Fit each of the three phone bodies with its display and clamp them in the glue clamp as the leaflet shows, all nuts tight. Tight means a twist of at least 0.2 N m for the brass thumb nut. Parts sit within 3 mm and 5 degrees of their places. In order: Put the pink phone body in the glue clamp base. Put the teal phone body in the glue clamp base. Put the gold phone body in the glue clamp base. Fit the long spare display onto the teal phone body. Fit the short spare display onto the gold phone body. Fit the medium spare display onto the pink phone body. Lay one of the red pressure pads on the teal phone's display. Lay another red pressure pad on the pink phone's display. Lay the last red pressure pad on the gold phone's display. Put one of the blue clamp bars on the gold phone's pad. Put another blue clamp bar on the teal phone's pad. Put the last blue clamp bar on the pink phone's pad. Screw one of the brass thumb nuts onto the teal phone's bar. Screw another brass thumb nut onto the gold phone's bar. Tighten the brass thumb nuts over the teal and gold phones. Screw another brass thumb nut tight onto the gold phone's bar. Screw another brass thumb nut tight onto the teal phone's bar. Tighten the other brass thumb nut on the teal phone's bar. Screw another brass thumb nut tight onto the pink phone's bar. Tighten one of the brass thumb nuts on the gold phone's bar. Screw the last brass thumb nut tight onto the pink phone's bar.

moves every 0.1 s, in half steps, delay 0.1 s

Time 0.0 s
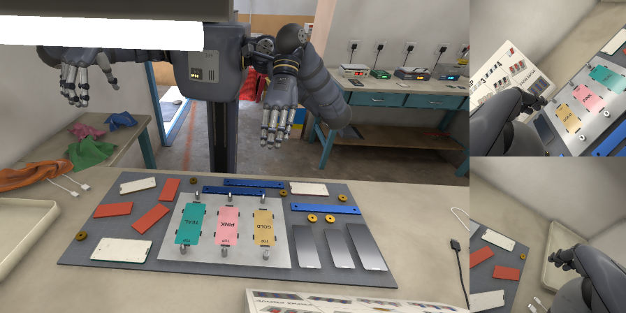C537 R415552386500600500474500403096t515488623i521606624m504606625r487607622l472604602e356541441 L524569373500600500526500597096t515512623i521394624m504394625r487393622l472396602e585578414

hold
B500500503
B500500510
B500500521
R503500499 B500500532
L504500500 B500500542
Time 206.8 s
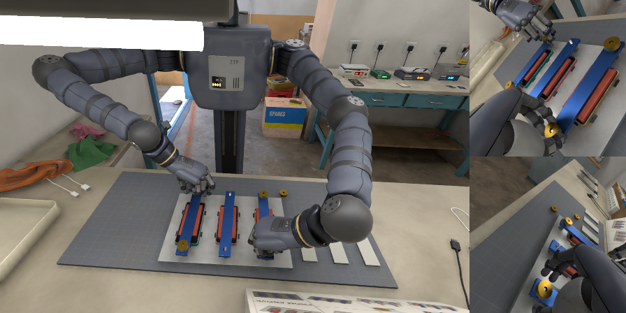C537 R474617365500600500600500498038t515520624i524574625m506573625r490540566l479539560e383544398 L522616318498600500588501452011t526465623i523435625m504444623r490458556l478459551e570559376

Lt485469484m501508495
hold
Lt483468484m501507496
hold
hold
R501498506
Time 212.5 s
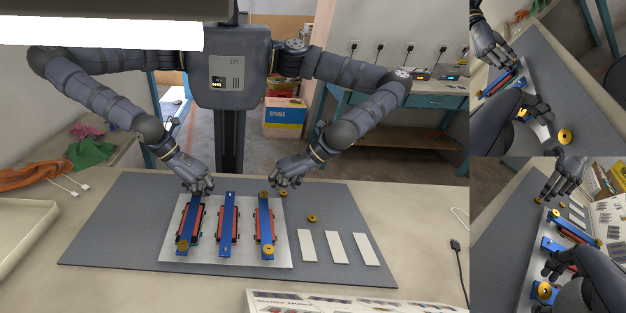C537 R474616365500600500597500476038t516520624i524573625m506573626r490541565l479539559e383537398 L542618374500600499600500495038t516480624i524427625m507427625r490460566l479461559e625554419

Rr500499501
L500502500
L500500500
hold
hold
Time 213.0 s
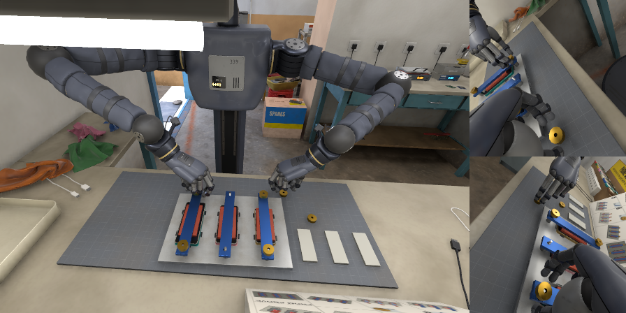C537 R474616365500600500597500475038t516520624i524573625m506573626r490540566l479539559e383537398 L543621374499600500600501496038t516480624i524427625m507427625r490460566l479461559e625555420

L498500499
R499502497
L498500499
hold
hold
Rt499501500m500499500 L500502500
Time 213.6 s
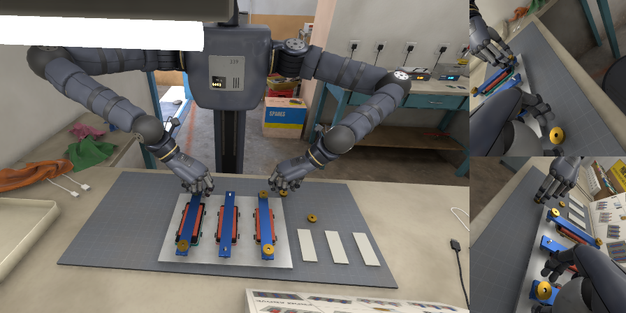C537 R474616365500600500597500475038t516520624i524573625m506573626r490540566l479539559e383537398 L543621374499600500600501496038t516480624i524427625m507427625r490460566l479461559e625555420

Rt499505500i500496501m500495500 L500510500
R500500500500504500500t500505500 L498520499
Rt500505500i500495500m500495500 L498522499
R500500500500504500500t500504500i500493500m500495500 L499518502
R500500500500508500500t500504500i500494500m500495500 L499510502
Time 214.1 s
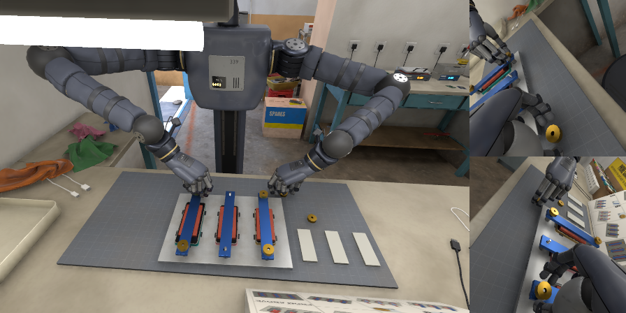C537 R474617365500600500596500474027t515525624i524568626m506568626r490540566l479539559e383537398 L542625374499600500600501496038t516480624i524427625m507427625r490460566l479461559e624557419

R500500500500512500500t500504500i500494500m500494500
R499502502500522500500t500499500i500493499m500499499
R499502502500532500500i500493500
R497502501500540500500t501503499i500499499m500496498
R497502498500542500500t502518495i498493497m500489496r500501498l500501499
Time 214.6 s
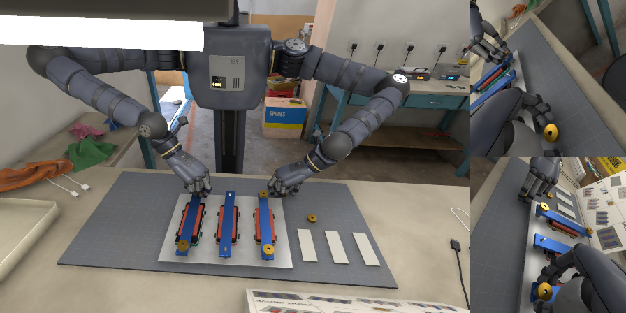C537 R475616365500600500590500455022t515526625i524560626m506566625r490540566l479539559e383536398 L542626374499600500600501496038t516480624i524427625m507427625r490460566l479461559e624557419

R498500499499540502500t503528491i497488495m499486495r500500497l501500497
R499500497499540502500t502524492m499489496r500500497l501501497e502522497
R499500497500542500500t503526491i497485494m500488495r500500497
R499500497500542500500t503527490i497484494m500487495r500500497l500500498
R499500497500540500500t504531487i497483493m500486494r500500497l500500498
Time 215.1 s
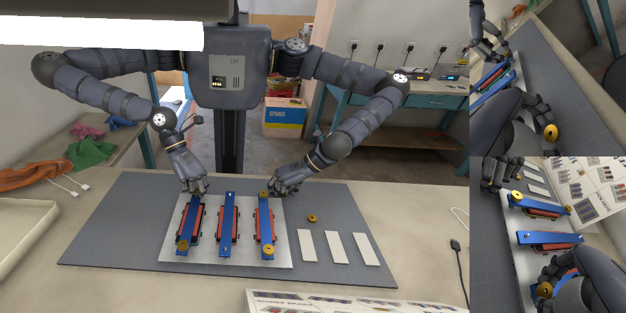C537 R475617365500600500567500426016t514530624i524560625m506562624r490540562l479540556e382543399 L542626374499600500600501496038t516480624i524427625m507427625r490460566l479461559e624557419

R498500496500540500500t506535484i496482492m499484492r500500497l500500498
R498500496500540500500t508537483m499483491r500500497l500501498
R498500496500542500500m499482491r500501497l500501498e518512483
R497500498499542502500i496482492l500501498
R497500498499540502500
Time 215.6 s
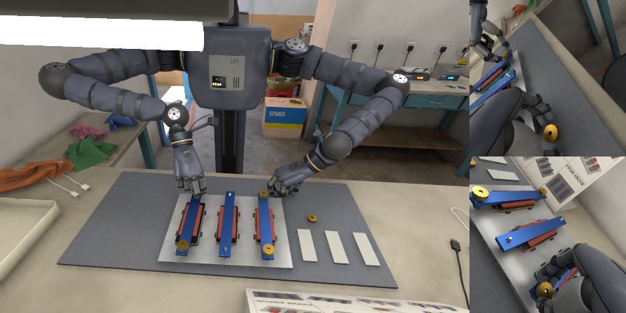C537 R475617365501600500535500406015t512530624i524559625m507562625r490541558l479541552e386548396 L542626374499600500600501496038t516480624i524427625m507427625r490460566l479461559e624557419

R497500498500540500500t509536483r499501499l500501499
R497500498502538501500
R497500498502526501500
Rt511537483r500502499
hold
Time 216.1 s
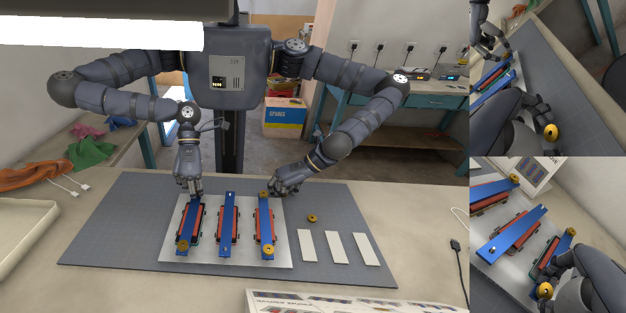C537 R475617365500600500507500400015t510530624i524559625m507562625r490542556l478542551e392552391 L542626374499600500600501496038t516480624i524427625m507427625r490460566l479461559e624557419

hold
R497500501499498502500t507520494i498491497m498491496r500499500 Lt499495500i500505500m500505500
R497500501499494502500t499500500i500499500m500499500
R496500500502476501500t500499500i500501500m500501500e481484512 Li500506500m500505500
R496500500502456501500t500498500i500503500m501502500 Lt500496500i500506500m500505500
R496500502502432501500t500497500i500504500m500504500 Lt500496500i500506500m500505500
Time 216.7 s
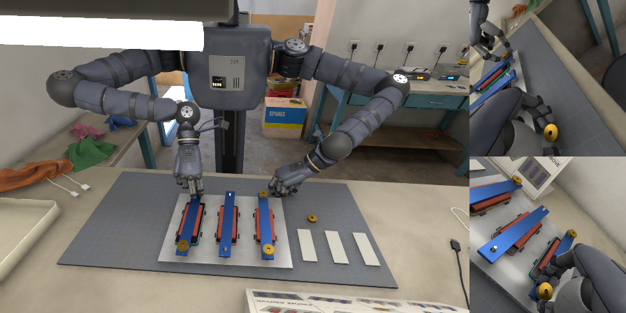C537 R475617365500600499514499401019t510527624i525560625m507563625r490542556l478542551e391551392 L542626374499600500600501496028t515475624i524432626m507432625r490460566l479461559e624557419

R498500503502412501500t501494500i500509500m500508500r500499502l500499501e456460536 Lt500496500i500506500m500505500
R498502503503406499500t503492500i500512499m500508500r500499504l501497503 Lt500496500i500506500m500505500
R501502503501408498500t504495500i499512499m499506500l500499504e490432512 Lt500501500i500501500m500503500
R502498501501422498500i499505500r500499506l500499503 Lt501494499i499503499m499502499
R501498498501440498500t502500500i499500501m499503501l500500502 Lt502487497i499505498m499504498r500500497l501499498
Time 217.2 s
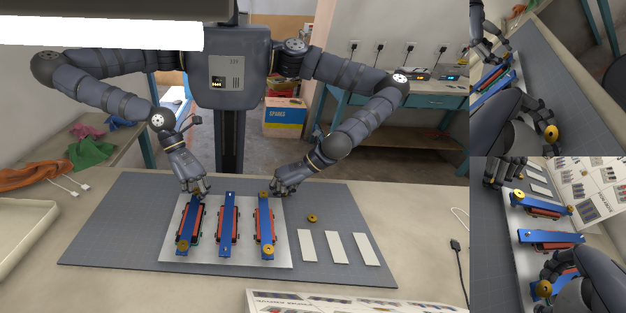C537 R474617365499600500577501436037t513520624i525574625m507571624r490541559l478540554e382540398 L542626374499600500600501496020t515473625i524438626m507438626r490460566l479461559e624557419

R499498497501450498500t501501500m500502501r500500504l501500502 Lt502482495i499508497m499506497
R499498497499456497500r500500502e501504498 Lm500507497r500500497l501500497
R501498498499472497500i500499500r500500502l500500502 Li498510497m500508497r500500497l501500498
R499500502500488500500m500499500 Ll500500498
R500500500l500500502 Lr500500497l500500498
